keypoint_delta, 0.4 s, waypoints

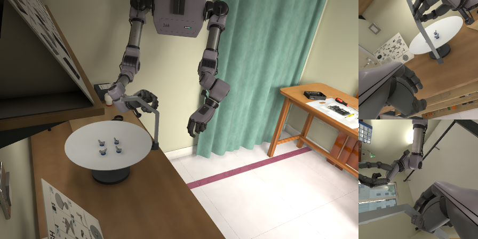R -67 546 1016, 38 -1 -93, 64 -72 27, 8, tips 15 35 124, 21 58 124, 5 57 124, -12 43 56, -28 40 51. L 132 653 1020, 0 100 0, 75 0 67, 23, tips 15 -28 124, 22 -66 125, 5 -65 125, -11 -40 66, -27 -38 60. Base. Camera 857, 4 50 86, 100 -9 0

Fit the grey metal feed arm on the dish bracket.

R500510499506493503496505499t506535482i499482492m500481489r500500500l500500500 L500500500503500503497500497t500500500i500500500m500500500r500500500l500500500
